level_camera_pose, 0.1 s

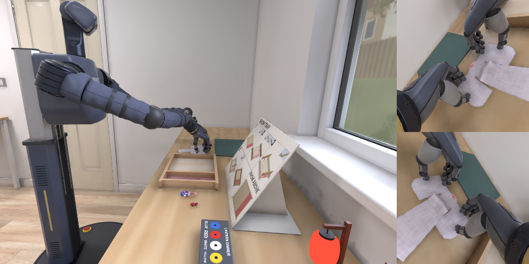R 22 387 1122, 0 100 -1, 87 0 49, 34, tips 15 22 124, 21 71 126, 4 71 126, -13 72 122, -27 74 110. L 18 386 1257, 0 100 0, -91 0 42, 34, tips 14 -22 124, 21 -71 125, 4 -71 125, -13 -72 122, -28 -74 109. Base. Camera 408, 0 24 97, 100 -2 0
R506597531500600499587500549034t500500500i500500500m500500500r500500500l500500500 L505596564500600500409500542034t500500500i500500500m500500500r500500500l500500500 B500500500

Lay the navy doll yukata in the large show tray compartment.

R505598531500600499587500549034 L504598564500600500409500542034i501500500r500501500
